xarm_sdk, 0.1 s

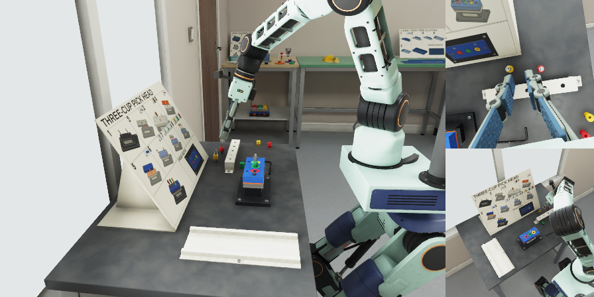R 476 -112 950, 33 3 -94, 4 -100 -1, 22. Camera 389 923 1314, 9 -92 -38, -100 -8 -2
arm.set_servo_cartesian([476.3, -112.2, 949.6, -179.2, -19.3, 1.8])
arm.set_gripper_position(134)

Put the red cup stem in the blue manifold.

arm.set_servo_cartesian([491.4, -147.1, 939.2, -179.3, -20.0, -2.9])
arm.set_gripper_position(130)
